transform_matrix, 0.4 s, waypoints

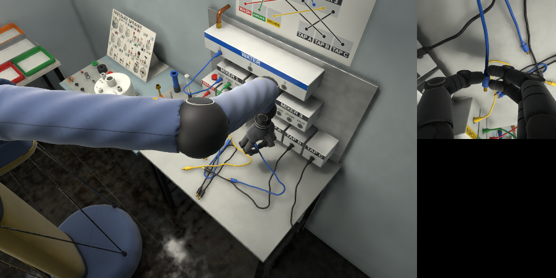R 823 -510 927, 3 9 -100, -95 32 0, 6, tips 0 -16 159, 15 10 161, -15 15 160. Base. Camera 254 -969 1961, 35 49 -80, 76 -64 -6
matrix: -0.317 -0.948 0.027 0.823 -0.944 0.318 0.087 -0.510 -0.091 0.002 -0.996 0.927; gripper: 0.006; thumb: 0.000 -0.016 0.159; index: 0.015 0.010 0.161; middle: -0.015 0.015 0.160
base: 0.000 0.000 0.000

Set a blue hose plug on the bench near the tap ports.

matrix: -0.357 -0.933 0.035 0.826 -0.930 0.359 0.082 -0.535 -0.089 -0.004 -0.996 0.881; gripper: 0.000; thumb: 0.000 -0.008 0.154; index: 0.015 0.003 0.157; middle: -0.015 0.009 0.157
